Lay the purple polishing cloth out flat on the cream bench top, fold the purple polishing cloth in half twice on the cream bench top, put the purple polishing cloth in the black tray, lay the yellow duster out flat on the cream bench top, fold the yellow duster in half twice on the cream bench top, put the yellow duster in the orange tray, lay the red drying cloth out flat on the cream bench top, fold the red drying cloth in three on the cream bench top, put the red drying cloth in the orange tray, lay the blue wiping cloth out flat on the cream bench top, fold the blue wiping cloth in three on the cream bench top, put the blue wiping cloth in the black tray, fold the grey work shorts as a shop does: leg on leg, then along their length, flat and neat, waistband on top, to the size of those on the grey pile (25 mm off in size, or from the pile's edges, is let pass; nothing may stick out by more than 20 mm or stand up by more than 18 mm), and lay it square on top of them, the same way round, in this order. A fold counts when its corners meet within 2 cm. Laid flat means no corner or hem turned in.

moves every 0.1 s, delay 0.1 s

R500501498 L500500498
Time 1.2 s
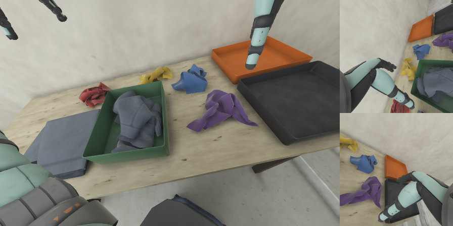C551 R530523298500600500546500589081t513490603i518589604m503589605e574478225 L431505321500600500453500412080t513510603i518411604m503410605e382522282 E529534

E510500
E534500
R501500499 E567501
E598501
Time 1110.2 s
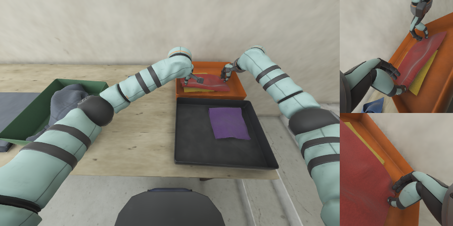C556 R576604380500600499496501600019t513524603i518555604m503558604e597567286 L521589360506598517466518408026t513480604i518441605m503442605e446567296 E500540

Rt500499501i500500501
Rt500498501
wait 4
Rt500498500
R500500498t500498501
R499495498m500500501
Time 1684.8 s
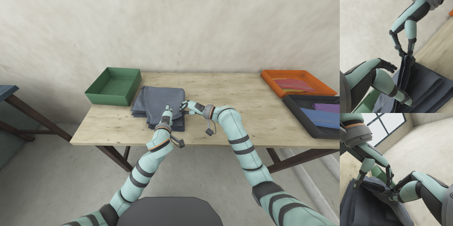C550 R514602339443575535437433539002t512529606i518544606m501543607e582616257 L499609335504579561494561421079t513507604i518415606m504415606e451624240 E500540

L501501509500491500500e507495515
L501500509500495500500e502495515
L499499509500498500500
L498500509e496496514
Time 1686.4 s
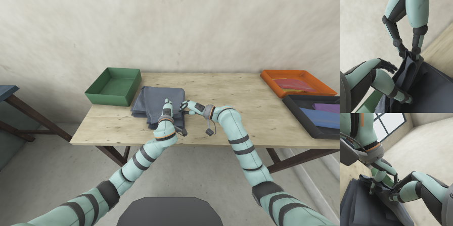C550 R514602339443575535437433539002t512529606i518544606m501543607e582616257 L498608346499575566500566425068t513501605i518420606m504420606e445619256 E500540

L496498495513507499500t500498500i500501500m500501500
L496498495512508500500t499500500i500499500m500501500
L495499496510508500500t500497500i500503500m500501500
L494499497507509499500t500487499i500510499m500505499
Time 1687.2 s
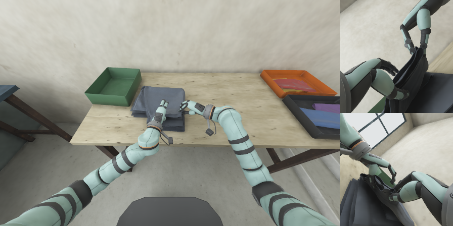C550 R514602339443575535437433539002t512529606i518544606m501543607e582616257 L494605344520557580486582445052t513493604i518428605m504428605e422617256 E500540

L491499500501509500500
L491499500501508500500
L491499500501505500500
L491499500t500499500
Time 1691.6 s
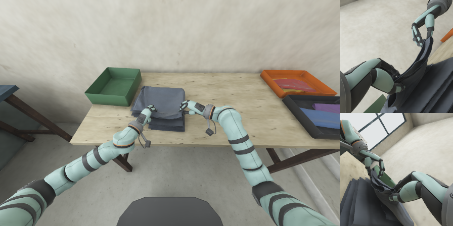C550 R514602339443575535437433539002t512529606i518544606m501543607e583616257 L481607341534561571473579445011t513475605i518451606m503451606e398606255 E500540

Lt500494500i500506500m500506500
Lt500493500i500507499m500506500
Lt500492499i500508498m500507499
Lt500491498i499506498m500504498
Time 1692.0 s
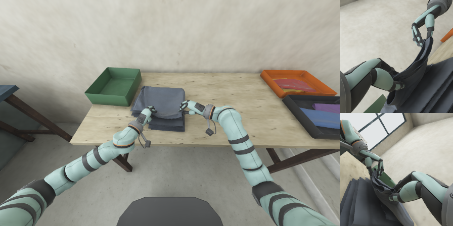C550 R514602339443575535437433539002t512529606i518544606m501543607e583616257 L480607341534561571473579445004t513472606i518456606m503456607e398606255 E500540

Lt501482494i498511496m501508496
Lt502474490i498516493m501510495
Lt503473489i498517492m502511494
hold
hold
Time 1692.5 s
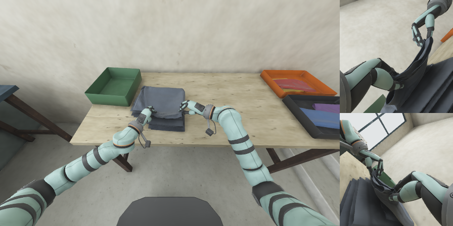C550 R514602339443575535437433539002t512529606i518544606m501543607e583616257 L480607341534561571473579445001t512471606i518458606m502457607e398606255 E500540

hold
hold
R500497501 L500495501499501500500
R500493503 L501489503
R501488505e499495511 L500483506498501501500
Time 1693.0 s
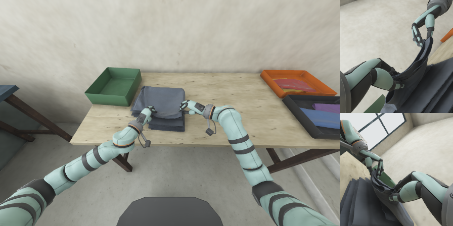C550 R514601339443575535437433539002t512529606i518544606m501543607e583615257 L480607341534562571473578444001t513471606i519458606m503457607e398605256 E500540

R501484507 L499478508497501502500
R501483508501500499500 L499476509497501501500
R501483507 L499475508498501501500
R501483507 L499475508498501502500
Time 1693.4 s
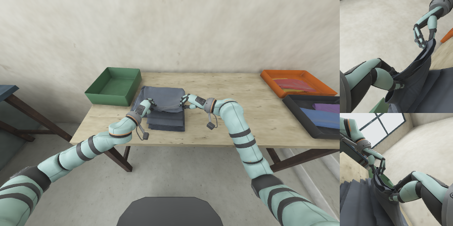C550 R514595343444575535436434539002t512529606i518544606m501543607e583612263 L480598344534565568471576442001t513471606i519458606m503457607e395597264 E500540

R500483507 L499476508497501502500e494472520
R500482507 L499476508497501501500
R501481508 L500477509498501501500
R501480510 L500478511
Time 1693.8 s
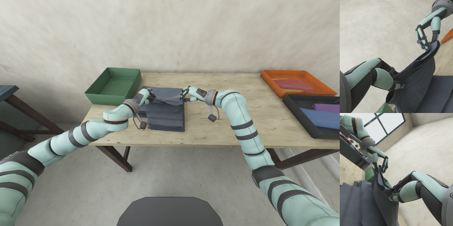C550 R514587346444575535436434539002t512529606i518544606m501543607e584608269 L480587348534569565468573439001t513471606i519458605m503457607e392587272 E500540

R500479512e497487519 L500478512
R500478512 L500478512
R500478512 L500478511
R500478512 L500477511e502479512
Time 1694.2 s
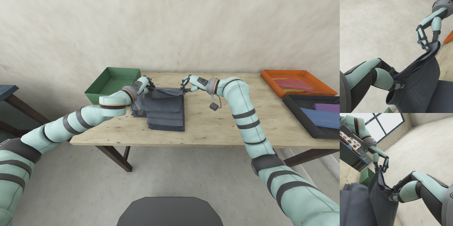C550 R514578351444575535436434539002t512529606i518544606m501543607e583602276 L480577354533569564467572439001t513471606i519458605m503457607e393578278 E500540

R500478511 L501478511
R500478511 L500479512
R500479512 L499479512
R500478512 L498478511
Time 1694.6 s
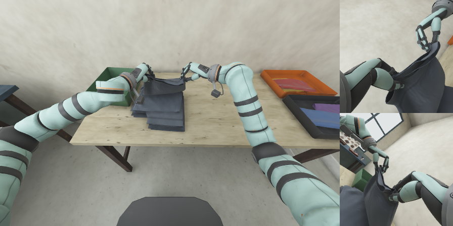C550 R514568357444575535436434539002t512529606i518544606m501543607e583594284 L480567360533569564467572439001t513471606i519458605m503457607e394570283 E500540

R501478511 L498478510
R501477509 L499477508
R500476507 L500476507
R500476506e494483512 L501476506e503479506
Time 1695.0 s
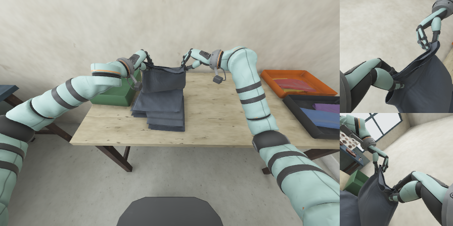C550 R514558363444575535436434539002t512529606i518544606m501543607e582586290 L479557365533569564468572439001t513471606i519458606m503457607e395563286 E500540

R500476505 L500476505
R500476505 L500476505
R500477505 L501476506
R500481504 L501480505
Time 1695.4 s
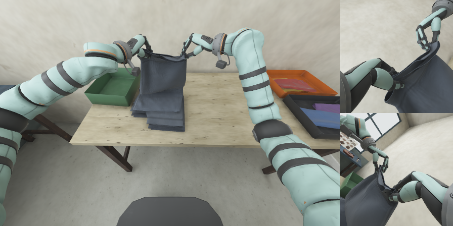C550 R514547366444575535436434539002t512529606i518544606m501543607e580577295 L479546368533569564467572439001t513471606i519458606m503457607e396554288 E500540

R500487502 L501486502
R500493500 L500493500
L500498499
hold
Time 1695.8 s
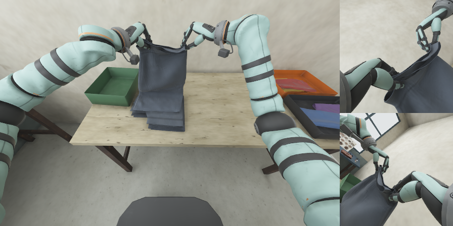C550 R514541368444575535436434539002t512529606i518544606m501543607e579572297 L480540370533569564468572439001t513471606i519458606m503457607e397550290 E500540

hold
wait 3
L501501498
hold
hold
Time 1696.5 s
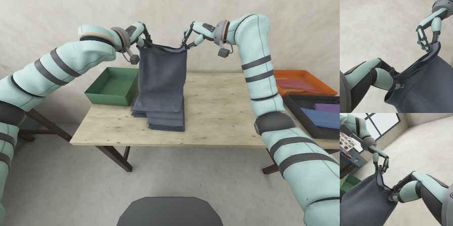C550 R514541368444575536436434539002t512529606i518544606m501543607e579572297 L480540370533569564468572439001t513471606i519458606m503457607e398550290 E500540

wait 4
R501499499 L500499498
R501496498 L500496498
R500492497 L500492497
R500487496 L501488496
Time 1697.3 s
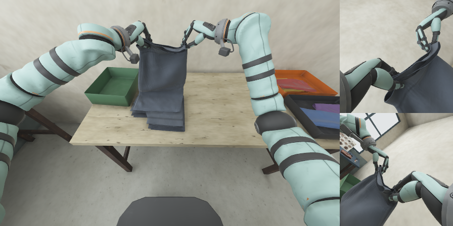C550 R514539367444575535436434539002t512529606i518544606m501543607e579572297 L480539370533569564468572439001t513471606i519458606m503457607e398549290 E500540

R501484496500500501500 L501484496
R502483496 L501483495
R502483496 L501483495
R501483496 L501483496
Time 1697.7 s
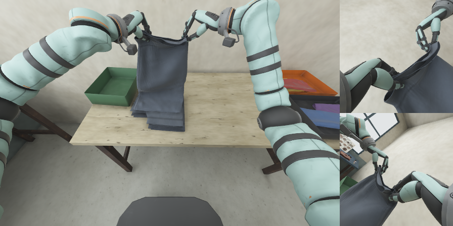C550 R514532366444575535436433539002t512529606i518544606m501543607e580568298 L480532368533569564468572439001t513471606i519458606m503457607e398545290 E500540

R501482495500499500500 L500483496
R501483494 L500484495
R500484493 L500484493
R500484492 L500485492
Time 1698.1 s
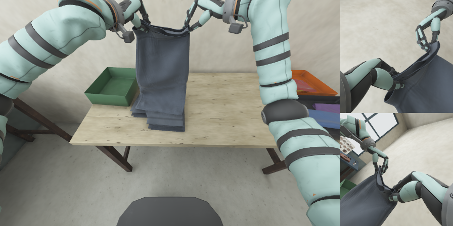C550 R514525365443575534436434539002t512529606i518544606m501543607e580562300 L480524367533569564468572439001t513471606i519458606m503457607e399541290 E500540

R500484491 L500485490
R500484491 L500485489e499487497
R500484490 L500484489
R501485490 L500484490
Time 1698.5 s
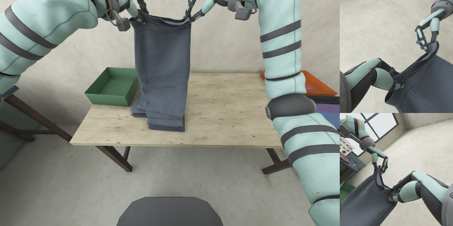C550 R514518362443575535436433539002t512529606i518544606m501543607e581558300 L480518363533569564468572439001t513471606i519458606m503457607e398536289 E500540

R501486490e498492502 L500485490
R500485490 L500486490
R500485489 L500486489
R501486487 L500486487
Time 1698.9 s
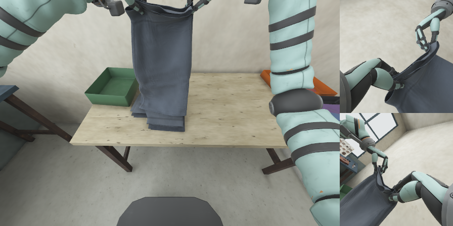C550 R514511358443575535436434539002t512529606i518544606m501543607e581553301 L480511359533569564468572439001t513471606i519458606m503457607e398532288 E500540

R501488486 L500486486
R501487487 L499487486
R500487488 L499487487
R499487488 L500487488
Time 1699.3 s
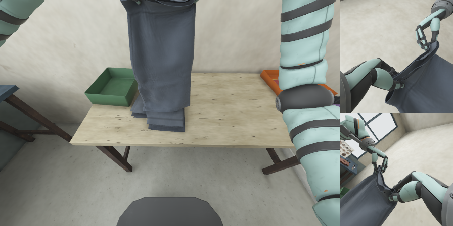C550 R514505353443575535436433539002t512529606i518544606m501543607e582549301 L480505354533569564468572439001t513471606i519458606m503457607e397528287 E500540

R500487488 L500487489
R500489490 L500488490
R500492493 L500491492
R500496496
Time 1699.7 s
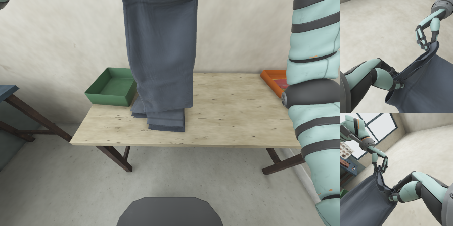C550 R514500349443575535436433539002t512529606i518544606m501543607e583545300 L480500350533569564468572439001t513471606i519458606m503457607e397524286 E500540

L500499498
hold
hold
R500500498
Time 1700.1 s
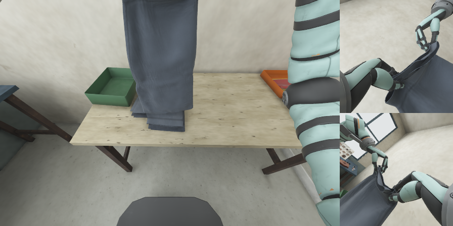C550 R514499348443575535436433539002t512529606i518544606m501543607e583544300 L480499350533569564468572439001t513471606i519458606m503457607e397524285 E500540

hold
hold
hold
hold
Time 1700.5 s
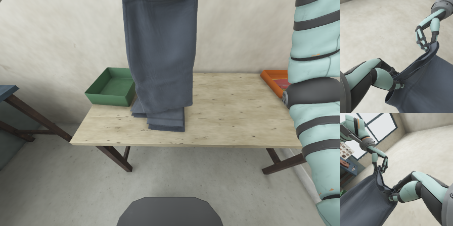C550 R514499348443575535436433539002t512529606i518544606m501543607e583544300 L480499350533569564468572439001t513471606i519458606m503457607e397524285 E500540

hold
hold
hold
hold
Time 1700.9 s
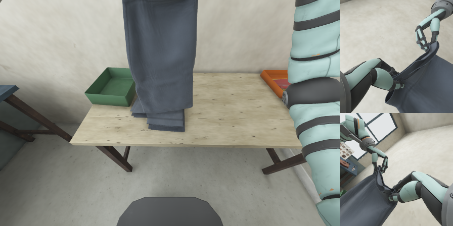C550 R514499348443575535436433539002t512529606i518544606m501543607e583544300 L480499350533569564468572439001t513471606i519458606m503457607e397524285 E500540

hold
hold
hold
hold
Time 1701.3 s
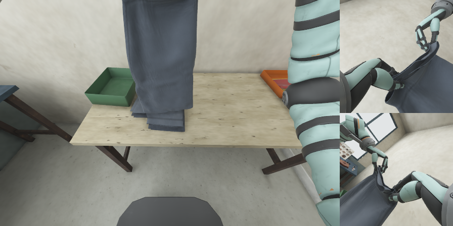C550 R514499348443575535436433539002t512529606i518544606m501543607e583544300 L480499350533569564468572439001t513471606i519458606m503457607e397524285 E500540

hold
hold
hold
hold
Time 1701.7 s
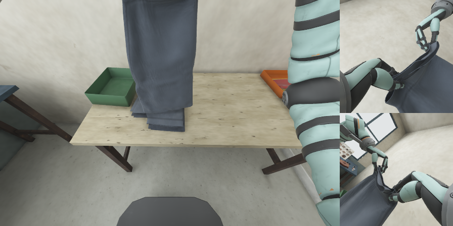C550 R514499348443575535436433539002t512529606i518544606m501543607e583544300 L480499350533569564468572439001t513471606i519458606m503457607e397524285 E500540

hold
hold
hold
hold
